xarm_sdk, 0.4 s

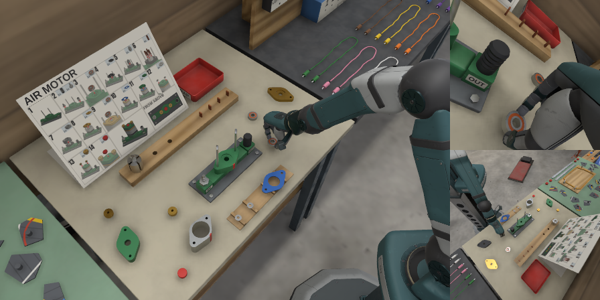R 347 -458 29, 1 -2 -100, 51 -86 2, 16, tips 15 20 124, 16 60 125, 7 43 69. Base. Camera 514 238 964, -2 -58 -82, -100 3 0
arm.set_servo_cartesian([346.8, -458.4, 28.8, 178.7, -0.1, 30.4])
arm.set_gripper_position(144)
arm.move_thumb(15.1, 20.3, 124.3)
arm.move_index(15.6, 59.7, 125.5)
arm.move_middle(6.6, 43.4, 69.2)
base.move(0.0, 0.0, 0.0)

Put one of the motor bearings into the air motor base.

arm.set_servo_cartesian([348.8, -457.9, 35.2, 178.8, -0.1, 30.6])
arm.set_gripper_position(13)
arm.move_thumb(16.1, 33.4, 121.9)
arm.move_index(17.3, 47.6, 121.3)
arm.move_middle(6.6, 43.5, 65.7)
